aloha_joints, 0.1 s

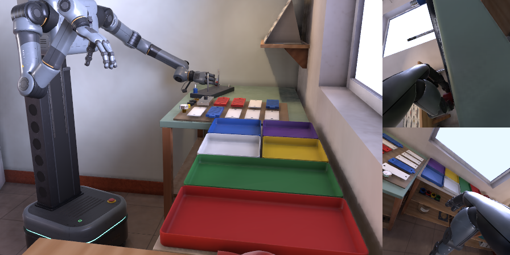R joints 11 18 -3 143 14 -115 20, 453 -247 1042, 0 0 -100, 100 0 0, 96, tips 17 -13 122, 29 106 123, 6 107 125, -18 107 121. L joints -13 66 -7 62 -150 -34 152, 508 661 842, 72 64 -27, -69 67 -27, 6, tips 15 -29 124, 24 -58 124, 6 -45 63, -14 -43 56. Torso joints 667. Base. Camera 1394 -1301 1198, -45 85 -28, 88 47 0
[-0.225, 1.144, -0.116, 1.075, -2.617, -0.588, 2.661, 0.06, 0.015, -0.029, 0.124, 0.024, -0.058, 0.124, 0.006, -0.045, 0.063, -0.014, -0.043, 0.056, 0.198, 0.314, -0.051, 2.502, 0.251, -2.008, 0.346, 1.00, 0.017, -0.013, 0.122, 0.029, 0.106, 0.123, 0.006, 0.107, 0.125, -0.018, 0.107, 0.121, 0.667, 0.000, 0.000, 0.000]

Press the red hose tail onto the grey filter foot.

[-0.232, 1.153, -0.115, 1.085, -2.612, -0.581, 2.662, 0.00, 0.021, -0.045, 0.120, 0.023, -0.043, 0.118, 0.006, -0.045, 0.063, -0.014, -0.043, 0.056, 0.200, 0.314, -0.052, 2.501, 0.251, -2.009, 0.346, 1.00, 0.017, -0.013, 0.122, 0.029, 0.106, 0.124, 0.006, 0.107, 0.125, -0.018, 0.107, 0.121, 0.666, 0.000, 0.000, 0.000]
